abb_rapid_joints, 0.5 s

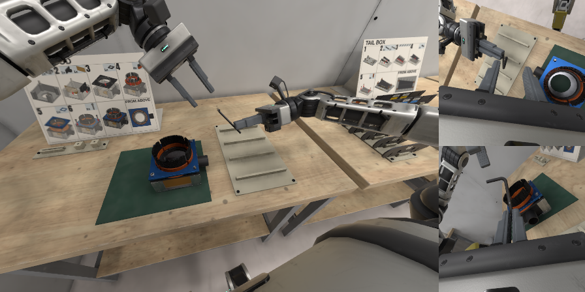R joints 50 80 -62 106 -15 56 -66, 401 -205 156, 14 98 -17, 86 -20 -47, 5. L joints 99 1 -78 55 -51 92 -118, 430 -113 247, -42 -49 -77, -12 87 -49, 40. Torso joints 430. Base. Head -22 45. Camera 115 -30 402, 65 -27 -71, -38 -93 0
T_ROB_R: MoveAbsJ [49.6,80.1,-62.1,106.4,-14.9,55.6,-66.4], vmax, fine, tool0;
T_ROB_R: g_MoveTo 4.6;
T_ROB_L: MoveAbsJ [99.1,0.7,-77.8,55.2,-51.0,92.5,-118.2], vmax, fine, tool0;
T_ROB_L: g_MoveTo 40.0;
Set_torso [429.6];
Set_base [0.0,0.0,0.0];
Set_head [-22.1,45.0];

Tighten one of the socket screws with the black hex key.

T_ROB_R: MoveAbsJ [49.1,80.3,-65.7,110.6,-5.6,53.7,-79.3], vmax, fine, tool0;
T_ROB_R: g_MoveTo 0.1;
T_ROB_L: MoveAbsJ [99.0,0.9,-77.8,55.7,-51.2,92.2,-118.3], vmax, fine, tool0;
Set_base [0.0,-0.1,0.0];
Set_head [-22.0,45.0];
